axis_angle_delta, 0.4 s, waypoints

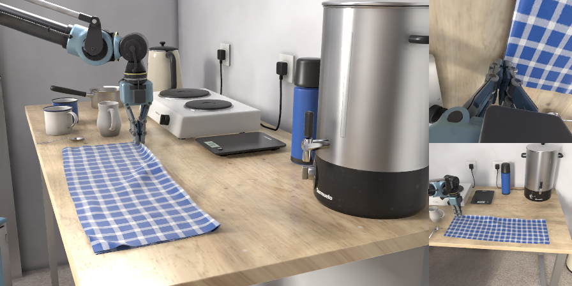R 821 266 907, 0 1 -100, -74 -67 0, 2. Camera 1556 -955 1273, -36 89 -26, 93 38 0

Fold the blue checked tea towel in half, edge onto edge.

position: 0.2 0.3 -0.1; rotation: 0.90 0.03 -0.44 0.2; gripper: 1.8
